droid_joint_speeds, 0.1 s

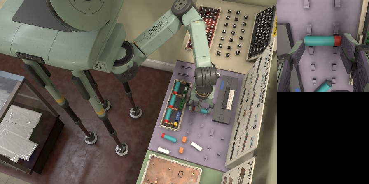R joints -55 111 72 120 63 94 22, 600 -73 851, 0 0 -100, -100 3 0, 64. Torso joints 496. Camera 654 -615 1991, -26 41 -87, 94 32 -12

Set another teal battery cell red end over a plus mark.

[0.00, 0.05, -0.09, -0.06, -0.08, 0.07, 0.02, 0.52, 0.001]
